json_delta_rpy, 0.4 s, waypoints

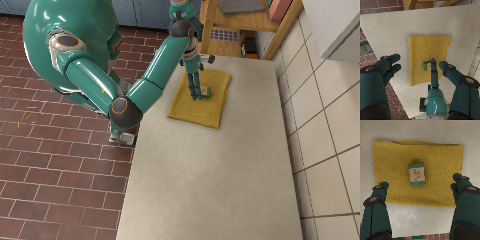R 543 -189 950, 34 -2 -94, -8 -100 0, 126, tips 0 -75 145, 12 74 146, -12 74 147. L 478 -53 1040, 25 -5 -97, 95 -18 26, 80, tips 0 49 145, 12 -48 147, -12 -48 147. Camera 490 -718 1598, -1 47 -88, 99 9 4

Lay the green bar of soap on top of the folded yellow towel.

{"right": {"position": {"x": -59.6, "y": -24.4, "z": 51.9}, "rotation": {"roll": 0.0, "pitch": 0.3, "yaw": -0.1}, "thumb": {"thumb_x": 0.0, "thumb_y": 0.7, "thumb_z": -0.2}, "index": {"index_x": 0.0, "index_y": -0.7, "index_z": 0.2}, "middle": {"middle_x": 0.0, "middle_y": 0.6, "middle_z": -0.5}}, "left": {"position": {"x": -0.3, "y": -0.5, "z": 0.1}, "rotation": {"roll": 0.3, "pitch": 0.7, "yaw": 0.0}, "grip": 0.64, "thumb": {"thumb_x": 0.0, "thumb_y": 0.6, "thumb_z": -0.1}, "index": {"index_x": 0.0, "index_y": -0.7, "index_z": -0.9}, "middle": {"middle_x": 0.0, "middle_y": -0.6, "middle_z": 0.3}}}
